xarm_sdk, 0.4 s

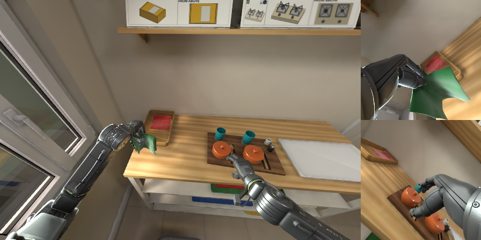R 405 -202 1019, 46 8 -88, 87 15 47, 52, tips 12 7 105, 20 72 105, 5 72 105, -9 34 55, -18 33 50. L 519 221 1084, 30 -1 -95, -95 2 -30, 0, tips 12 -33 105, 20 -43 106, 4 -45 107, -9 -36 47, -18 -35 43. Base. Head 4 42. Camera 133 5 1529, 74 5 -67, 7 -100 0
right.set_servo_cartesian([405.2, -201.5, 1019.3, 152.0, 0.2, 99.9])
right.set_gripper_position(553)
right.move_thumb(12.4, 6.8, 104.8)
right.move_index(19.9, 71.8, 105.2)
right.move_middle(5.4, 71.9, 105.3)
right.move_ring(-8.5, 33.9, 55.2)
right.move_little(-17.7, 32.8, 50.0)
left.set_servo_cartesian([519.3, 220.7, 1083.8, -162.3, -0.1, -91.4])
left.set_gripper_position(0)
left.move_thumb(11.5, -32.5, 104.8)
left.move_index(20.1, -42.5, 105.7)
left.move_middle(3.8, -45.1, 106.6)
left.move_ring(-8.5, -35.8, 46.8)
left.move_little(-18.1, -35.0, 42.8)
base.move(0.0, 0.0, 0.0)
head.move(4.0, 41.9)

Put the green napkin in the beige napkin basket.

right.set_servo_cartesian([406.8, -201.6, 1018.6, 151.9, 0.2, 99.9])
right.set_gripper_position(552)
right.move_thumb(12.5, 7.3, 104.7)
right.move_index(19.9, 72.0, 105.2)
right.move_little(-17.4, 32.8, 49.3)
left.set_servo_cartesian([521.0, 220.7, 1083.0, -162.2, -0.1, -91.3])
left.move_thumb(14.3, -49.3, 98.3)
left.move_index(17.3, -33.0, 102.3)
left.move_middle(4.1, -35.3, 101.5)
left.move_ring(-9.0, -35.3, 47.2)
left.move_little(-17.6, -34.2, 43.7)
base.move(62.4, 0.0, 0.0)
